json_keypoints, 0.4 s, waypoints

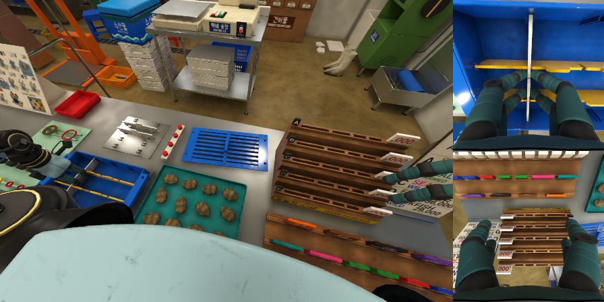R 283 -312 313, 0 0 -100, 0 100 0, 112, tips 19 -66 131, 19 66 131, -19 66 131, -19 -66 131. L 197 616 36, 0 -1 -100, 1 -100 1, 0, tips 19 9 130, 19 -8 132, -19 -8 131, -19 8 131. Base. Camera 124 18 569, 52 14 -84, 25 -97 0
{"right": {"points": [283.5, -312.0, 432.5, 283.3, -378.0, 312.6, 283.3, -246.3, 312.5], "thumb": [18.6, -65.9, 131.1], "index": [18.6, 65.7, 131.2], "middle": [-18.6, 65.7, 131.2], "ring": [-18.6, -65.7, 131.2]}, "left": {"points": [197.1, 617.2, 156.2, 196.9, 606.1, 36.3, 196.6, 626.6, 36.1], "thumb": [18.7, 8.9, 130.4], "index": [18.6, -7.8, 131.5], "middle": [-18.6, -8.4, 131.2], "ring": [-18.6, 8.2, 131.3]}, "base": [0.0, 0.0, 0.000]}

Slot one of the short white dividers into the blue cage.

{"right": {"points": [283.4, -311.8, 432.5, 283.3, -377.7, 312.6, 283.3, -246.0, 312.5], "thumb": [18.6, -65.8, 131.2]}, "left": {"points": [197.1, 617.4, 155.6, 196.9, 601.9, 35.7, 196.5, 631.0, 35.5], "thumb": [18.7, 12.9, 130.4], "index": [18.6, -13.7, 131.4], "middle": [-18.6, -13.3, 131.1], "ring": [-18.6, 13.2, 131.2]}, "base": [0.1, -0.1, 0.000]}
